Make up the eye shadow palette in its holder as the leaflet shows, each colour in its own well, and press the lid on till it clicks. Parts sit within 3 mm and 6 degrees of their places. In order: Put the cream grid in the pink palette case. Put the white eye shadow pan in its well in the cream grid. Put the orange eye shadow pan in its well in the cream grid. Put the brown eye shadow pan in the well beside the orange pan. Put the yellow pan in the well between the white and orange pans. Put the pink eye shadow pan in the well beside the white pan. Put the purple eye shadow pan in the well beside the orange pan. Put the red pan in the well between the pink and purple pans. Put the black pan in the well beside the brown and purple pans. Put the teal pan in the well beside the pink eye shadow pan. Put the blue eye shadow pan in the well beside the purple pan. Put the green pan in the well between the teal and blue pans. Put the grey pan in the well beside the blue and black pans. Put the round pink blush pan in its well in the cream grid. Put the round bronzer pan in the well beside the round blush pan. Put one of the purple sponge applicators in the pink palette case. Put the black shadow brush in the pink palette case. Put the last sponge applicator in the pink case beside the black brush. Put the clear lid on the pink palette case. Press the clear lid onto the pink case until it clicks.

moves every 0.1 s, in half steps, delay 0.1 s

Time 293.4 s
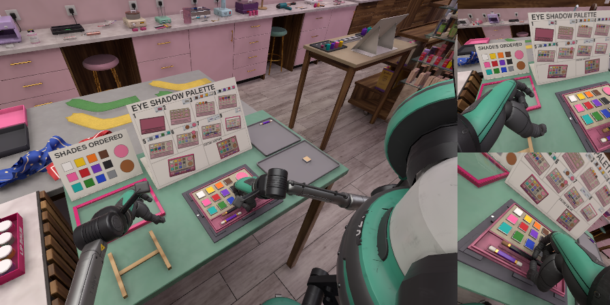C541 R518660370500600500446500584000t518536606i519555608m507545565r490542557l478541552e615628348 L455637349546582535560501420045t515494624i515413626m506456574r490460566l478461559e472584233

hold
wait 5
R501500503
hold
R502500505
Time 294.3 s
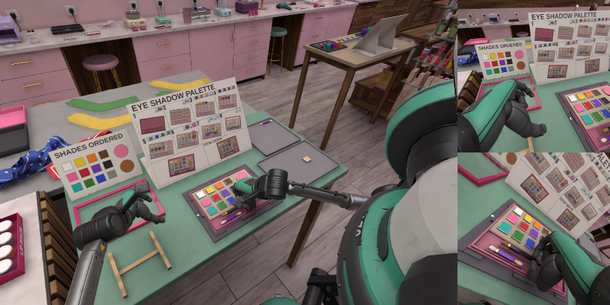C541 R518661371500600500446500584000t518536606i519555608m507545565r490542557l478541552e615628348 L455637349546582535560501420045t515494624i515413626m506456574r490460566l478461559e472584233

hold
R502502501e501498509
hold
R500502500
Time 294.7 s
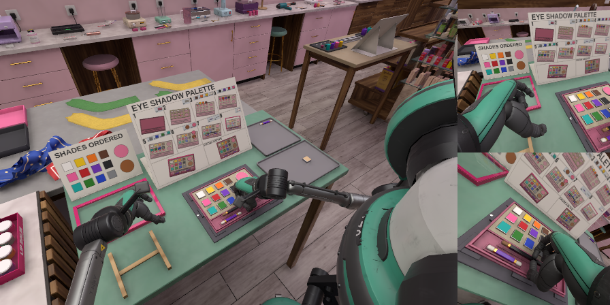C541 R518661371500600500446500584000t518536606i519555608m507545565r490542557l478541552e616628349 L455637349546582535560501420045t515494624i515413626m506456574r490460566l478461559e472584233

hold
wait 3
Rt500502499i500497498
Rt500501500i500499500
Rt500499500i500501500
